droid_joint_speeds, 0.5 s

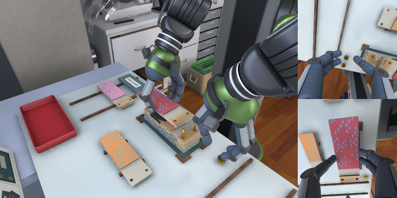R joints -47 14 87 -29 -74 -132, 472 129 109, 0 0 -100, -100 -1 0, 51, tips 0 -34 145, 12 34 147, -12 34 146. L joints 23 6 100 42 -110 90, 479 315 117, 0 0 -100, 18 -98 0, 28, tips 0 23 145, 12 -22 146, -12 -22 146. Torso joints 663. Base. Camera 749 465 446, -46 -66 -60, -81 59 -3

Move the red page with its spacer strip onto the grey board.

[0.19, -0.08, 0.10, 0.09, 0.07, -0.18, 0.71, 0.000, 0.000, 0.000, 0.000, 0.000, 0.000, 0.000, 0.000, 0.000, 0.00, 0.00, 0.00, 0.00, 0.00, 0.00, 0.78, 0.000, 0.000, 0.000, 0.000, 0.000, 0.000, 0.000, 0.000, 0.000, 0.000, 0.000, 0.000, 0.000]
